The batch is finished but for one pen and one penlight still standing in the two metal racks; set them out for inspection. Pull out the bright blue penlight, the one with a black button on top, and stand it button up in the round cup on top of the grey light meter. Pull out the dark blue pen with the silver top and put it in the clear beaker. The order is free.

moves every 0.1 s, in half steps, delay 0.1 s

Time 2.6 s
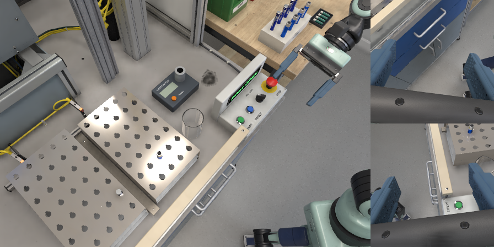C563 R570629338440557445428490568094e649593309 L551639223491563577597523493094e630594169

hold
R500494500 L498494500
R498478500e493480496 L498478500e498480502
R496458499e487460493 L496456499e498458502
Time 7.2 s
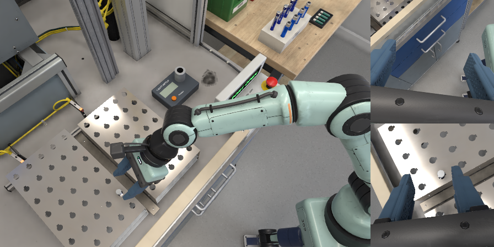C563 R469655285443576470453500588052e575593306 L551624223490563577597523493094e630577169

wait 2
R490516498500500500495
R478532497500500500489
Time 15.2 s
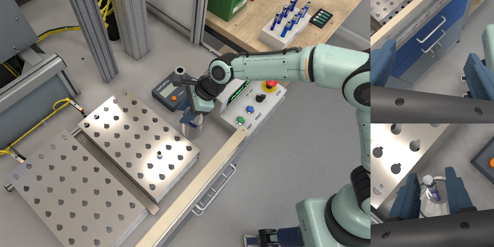C563 R504676345457590492482500598036e589589318 L551624223490563577597523493094e630577169

hold
R500474500
R498450498500500500507
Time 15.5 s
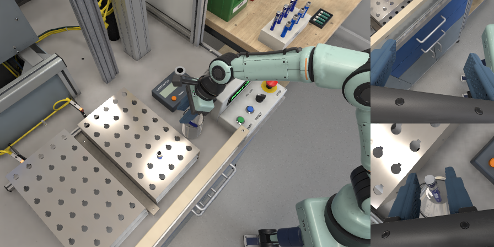C563 R505676345457590492482500598036e589589318 L551624223490563577597523493094e630577169

R490424481499500504500
R481422457498498508504
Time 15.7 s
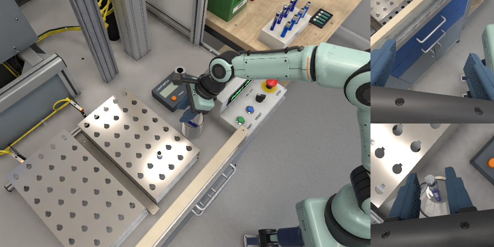C563 R504673345457590493482500598042e590589317 L551624223491563577597523493094e630577169

R464448422497496512500
R452484395496494516504
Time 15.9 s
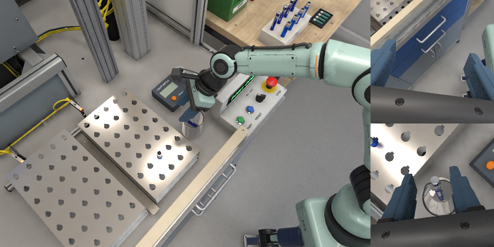C563 R504669344456589492482500598047e592587316 L551624223490563577597523493094e630577169

R444512376496494516500
R444524376496494518500
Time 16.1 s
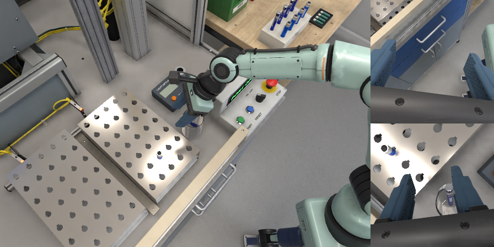C563 R500664335452587491481500598050e593586314 L551624223490563577597523493094e630577169

R454522395496496516500
R467518421497496512500
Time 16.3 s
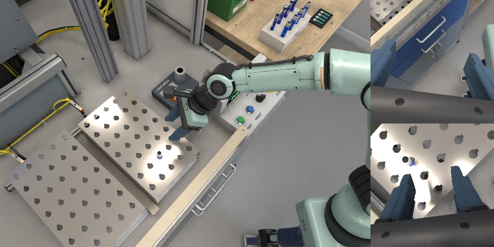C563 R495666325448585489479500598050e591586313 L551624223491563577597523493094e630577169

R480510452
R491506477499498504504
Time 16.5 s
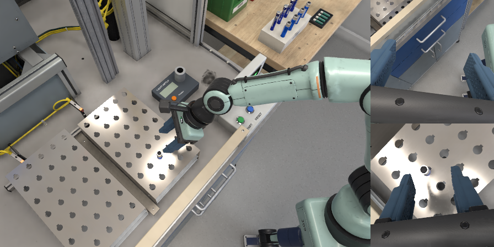C563 R492667318445583488478500598050e590586311 L551624223491563577597523493094e630577169

R496502491
R498500498500500500497
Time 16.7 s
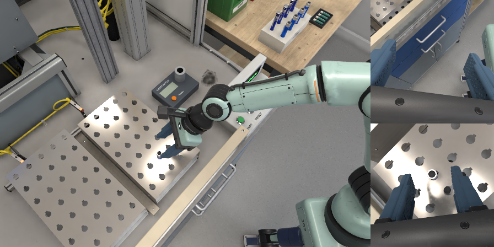C563 R491668315444582488478500597055e589586311 L551624223490563577597523493094e630577169

hold
hold
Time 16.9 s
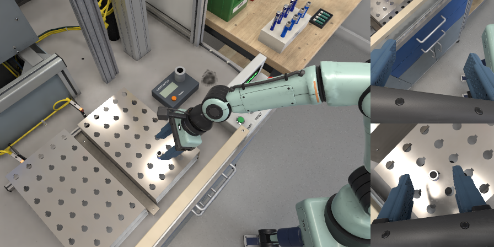C563 R490668315444582487477500597054e589586311 L551624223490563577597523493094e630577169

hold
hold
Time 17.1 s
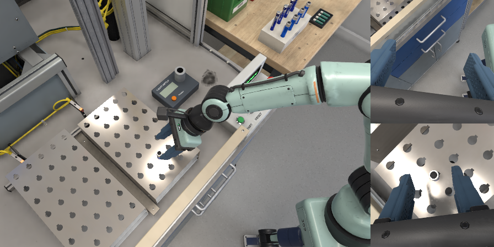C563 R490668315444582487478500597052e589586310 L551624223490563577597523493094e630577169

R490514498500500500492
R479528495500500500484e475516509
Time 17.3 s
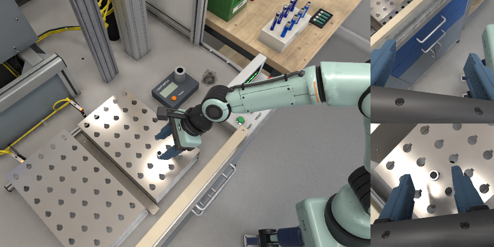C563 R490668315444582488478500597052e589586310 L551624223490563577597523493094e630577169

R473542494e465522508
R473546494
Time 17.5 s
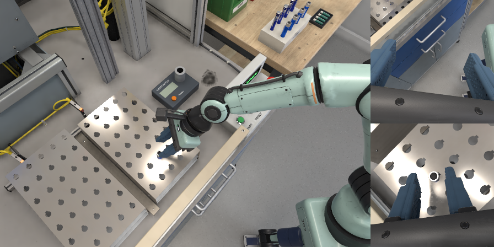C563 R489670314444582487478500597036e587587311 L551624223490563577597523493094e630577169

R481546496
R488544497
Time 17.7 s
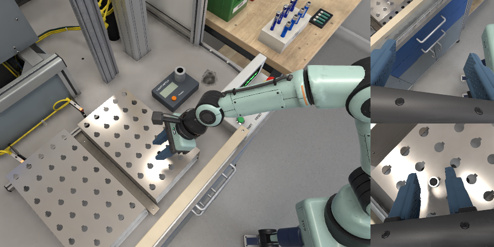C563 R487673314444582488478500597036e584589311 L551624223490563577597523493094e630577169

R496540499
R498536500
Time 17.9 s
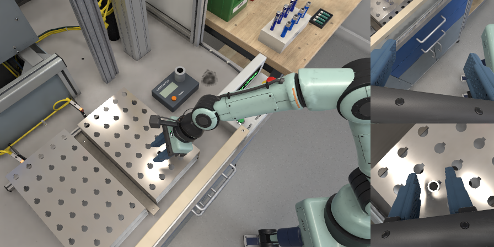C563 R485677314444582487478500597036e582590312 L551624223490563577597523493094e630577169

R500524500
hold
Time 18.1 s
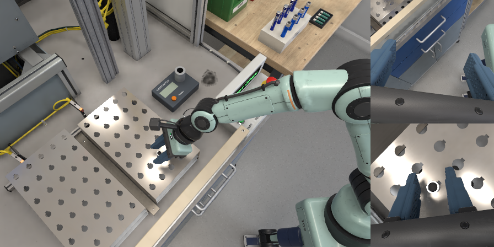C563 R485680314444582487478500597036e581592312 L551624223490563577597523493094e630577169

hold
R500500500500500500471
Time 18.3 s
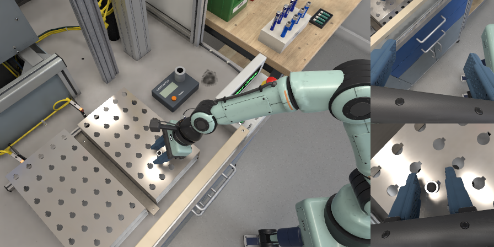C563 R485682314444582488478500597036e580592313 L551624223490563577597523493094e630577169

R500500500
hold
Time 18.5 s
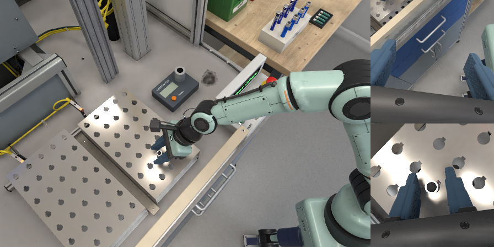C563 R485682314444582488478500597036e580592313 L551624223490563577597523493094e630577169

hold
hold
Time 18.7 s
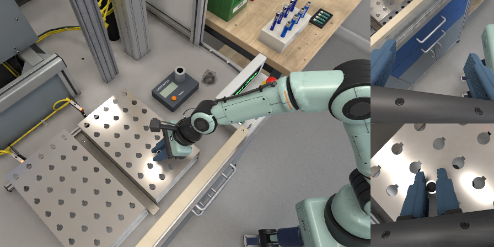C563 R485682314444582488478500597016e580592313 L551624223490563577597523493094e630577169

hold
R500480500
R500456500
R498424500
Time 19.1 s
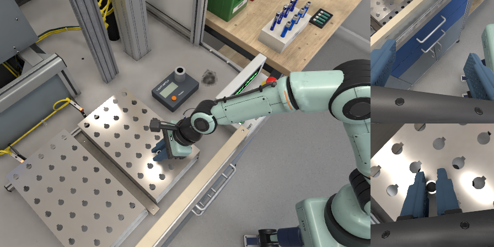C563 R485682314444582488478500597016e580592312 L551624223490563577597523493094e630577169

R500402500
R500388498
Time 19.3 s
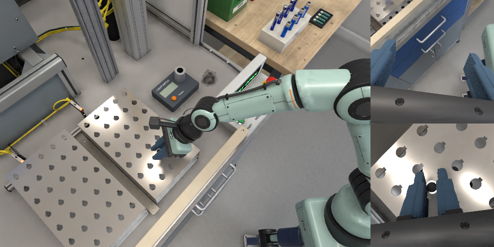C563 R485676314444582488478500597017e582590311 L551624223491563577597523493094e630577169

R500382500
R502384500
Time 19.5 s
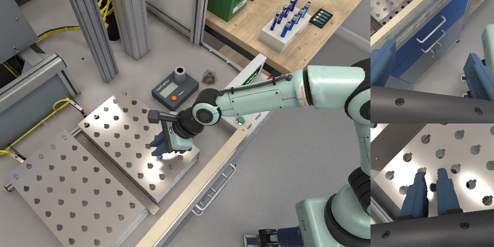C563 R485668314444582487478500597017e585588310 L551624223491563577597523493094e630577169

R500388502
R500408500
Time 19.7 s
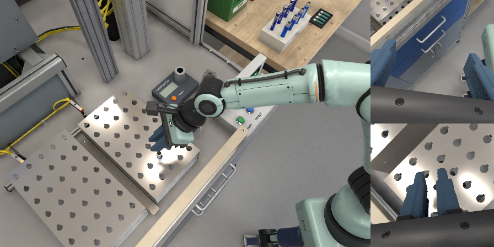C563 R485658314444582488478500597017e588586309 L551624223491563577597523493094e630577169

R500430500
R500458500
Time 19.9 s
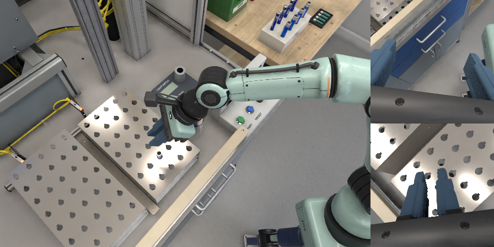C563 R485649314444582488478500597016e590584309 L551624223490563577597523493094e630577169

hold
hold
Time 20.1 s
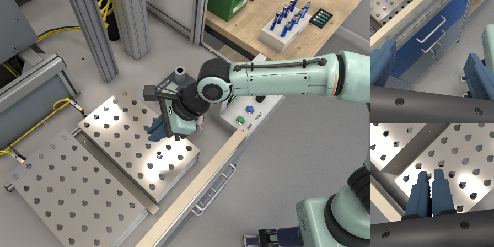C563 R485645314444582488478500597003e591584308 L551624223491563577597523493094e630577169

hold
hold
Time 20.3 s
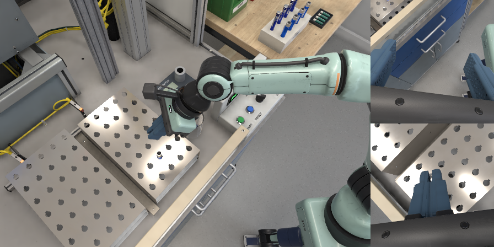C563 R485644314444582488478500597004e591584308 L551624223491563577597523493094e630577169

R504516501500508502540
R506536499500516502540
R512564501500528500540
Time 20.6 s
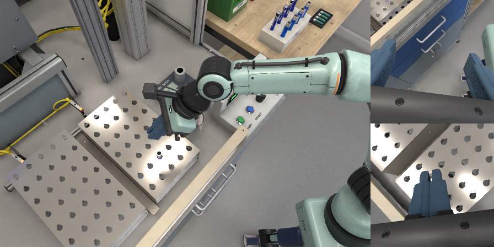C563 R485645314444582488478500598008e591584308 L551624223490563577597523493094e630577169

R516582500500534500513
R518594500498538500500
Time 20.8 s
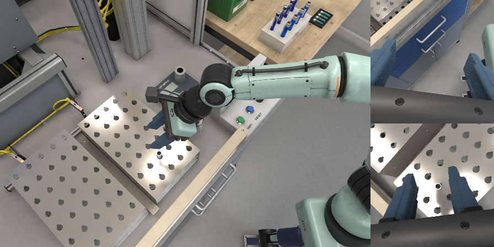C563 R486647314443582490483500598044e592583308 L551624223490563577597523493094e630577169

R518594500498538500500
R516578502500534500500
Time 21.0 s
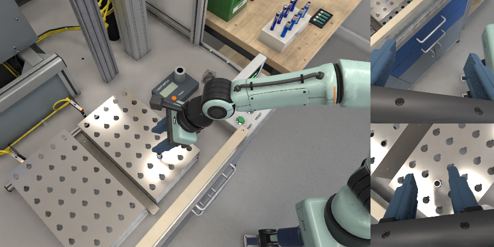C563 R488656314443582497495500600051e591583307 L551624223490563577597523493094e630577169

R514560501500528500500
R510536502502518500500
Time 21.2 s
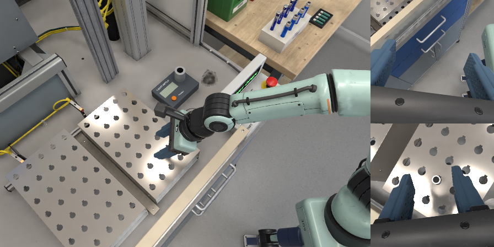C563 R489664314443582503505501600052e589583303 L551624223490563577597523493094e630577169

hold
hold
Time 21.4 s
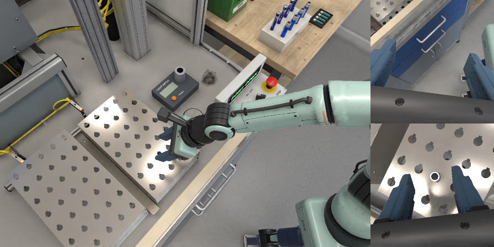C563 R490667314443582507512500599052e588583299 L551624223490563577597523493094e630577169

hold
hold
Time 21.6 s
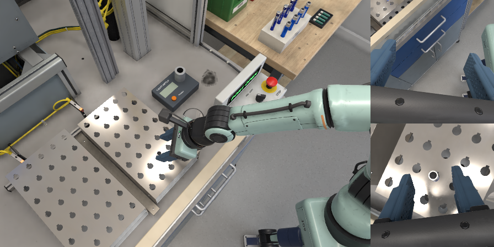C563 R490668314443582508513500599052e588583297 L551624223490563577597523493094e630577169

R490514500500500500492e484508490
R479528501500500500484e468516487
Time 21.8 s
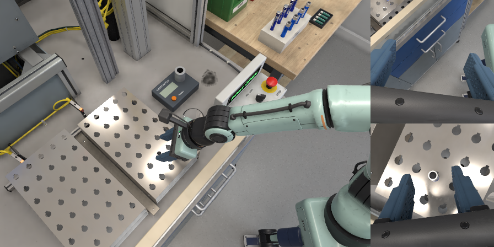C563 R490668314443582508513500599052e587583297 L551624223490563577597523493094e630577169

R472542504e456524486
R472548504e455526490
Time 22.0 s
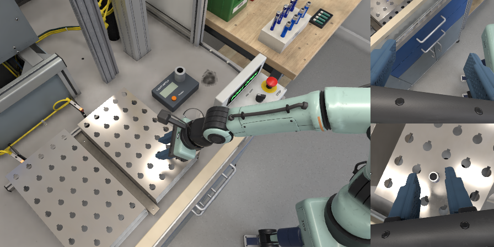C563 R490669314443582508513500599036e586583296 L551624223490563577597523493094e630577169

R481546502e463522492
R487542501e471518493
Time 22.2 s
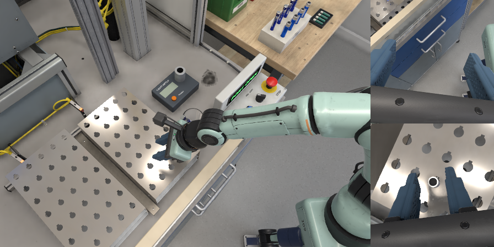C563 R487673314443582508513500599036e582586295 L551624223490563577597523493094e630577169

R496538501e478514497
R500536500e482512500
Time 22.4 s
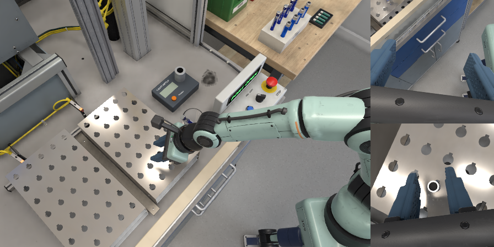C563 R485677315443582508513500599036e579587295 L551624223490563577597523493094e630577169

R500526500
hold
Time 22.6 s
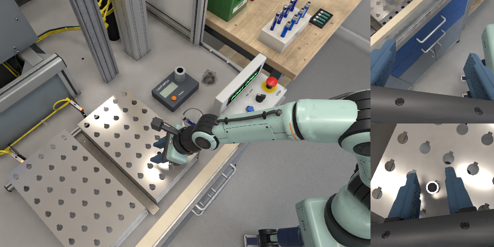C563 R485680315443582508513500599036e578588295 L551624223490563577597523493094e630577169

R500504500
R500500500500500500470
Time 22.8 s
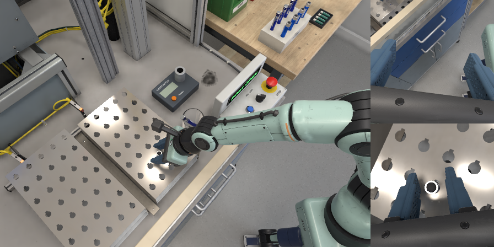C563 R485682315443582508513500599036e577589295 L551624223490563577597523493094e630577169

hold
R500500500
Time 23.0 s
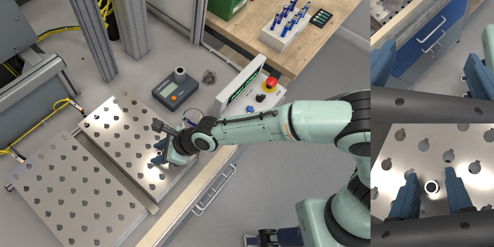C563 R485682315443582508513500599028e577589295 L551624223490563577597523493094e630577169

hold
hold
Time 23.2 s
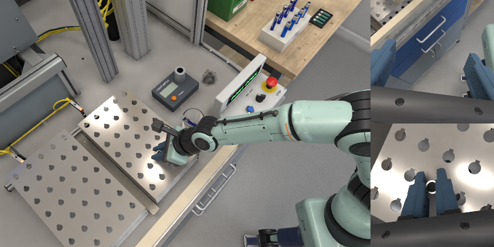C563 R485682315443582508513500599015e577589295 L551624223490563577597523493094e630577169

hold
R500480500
R500456500e517486481
R500424500e529478472
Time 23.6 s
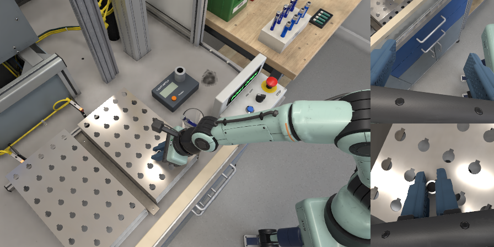C563 R485682315443582508513500599015e577589295 L551624223491563577597523493094e630577169

R500402500e533474462
R500388498
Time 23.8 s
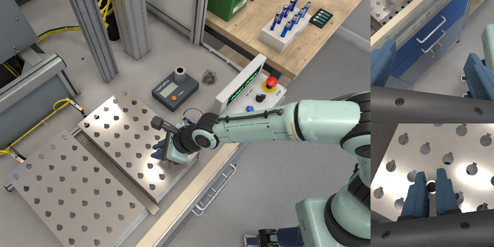C563 R485676315443582508513500599015e579587293 L551624223491563577597523493094e630577169

R500380500
R500382500e533478473
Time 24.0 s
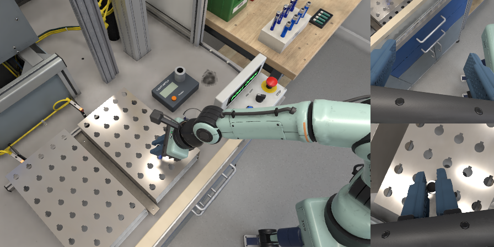C563 R485668315443582508513500599015e582585290 L551624223491563577597523493094e630577169

R500390502e526484475
R500408500
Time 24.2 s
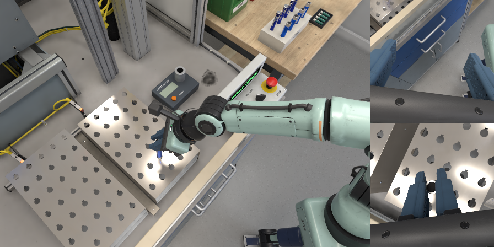C563 R485658315443582508513500599015e585583288 L551624223491563577597523493094e630577169

R500430500
R500458500
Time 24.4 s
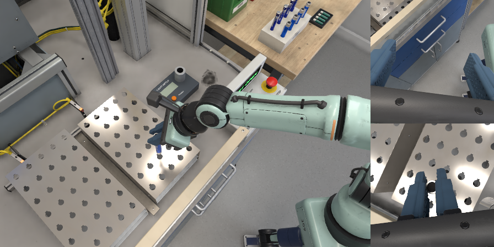C563 R485650315443582508513500599015e587582286 L551624223491563577597523493094e630577169

R500478500
hold
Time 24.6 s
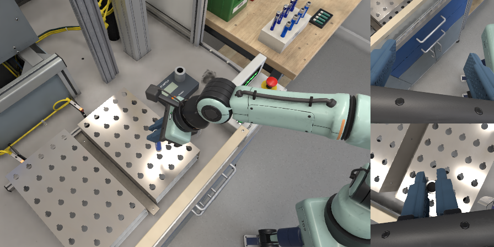C563 R485646315443582508513500599015e588581285 L551624223491563577597523493094e630577169

hold
R500500500
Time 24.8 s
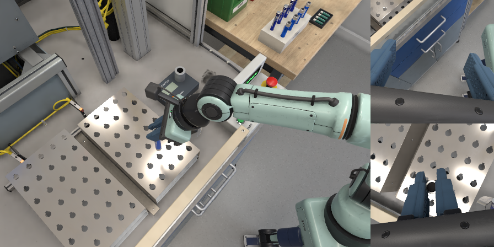C563 R485644315443582508513500599015e588581285 L551624223491563577597523493094e630577169

hold
R503502513
R508500535
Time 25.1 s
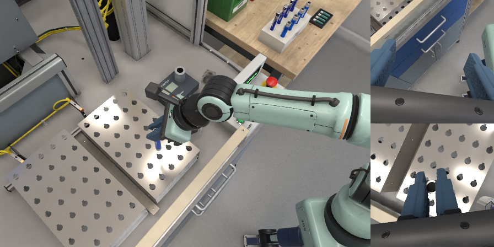C563 R485644315443582508513500599015e588581285 L551624223490563577597523493094e630577169

R518500566
R525500596
